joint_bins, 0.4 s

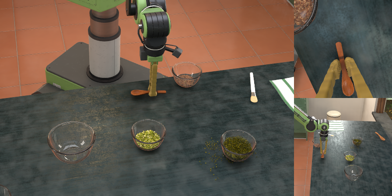R joints 46 46 131 1 90 -84, 611 -579 28, 0 1 -100, 61 -79 -1, 9. Torso joints 180. Camera 1217 -1700 1075, -37 66 -65, 86 51 3

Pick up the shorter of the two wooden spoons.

126 107 110 152 124 136 20 128
